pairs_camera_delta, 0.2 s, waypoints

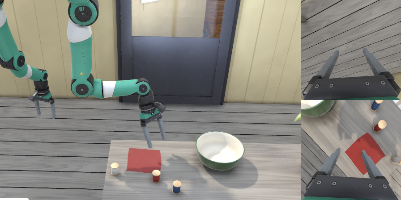R 27 173 1495, 25 93 27, -74 36 -57, 69. L -557 78 1897, -2 83 56, -95 -19 24, 80. Base. Camera 1644, 2 -83 -56

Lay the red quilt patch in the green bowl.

R: position x=-2 y=+24 z=+14 rotation rx=+0.0 ry=+0.0 rz=+0.0 grip=-27 | L: position x=+0 y=+0 z=+0 | base forward=+0 left=+0 turn_left=+0.0
